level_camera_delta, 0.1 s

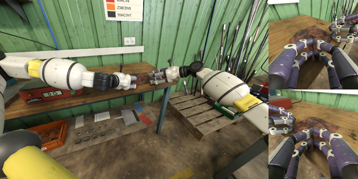R 152 351 766, -78 39 49, 52 -1 85, 0, tips 29 -7 235, 29 11 236, -29 12 235, -29 -12 236. L -22 355 710, 43 39 82, 89 0 -46, 0, tips 29 7 235, 29 -11 236, -29 -12 235, -29 12 235. Camera 1259, 0 53 85, 100 0 0

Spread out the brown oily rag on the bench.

R502504495499499500500t500528485i500459477m500462479r500540478 L501504496500500500500t500472486i500540478m500538479r500461480
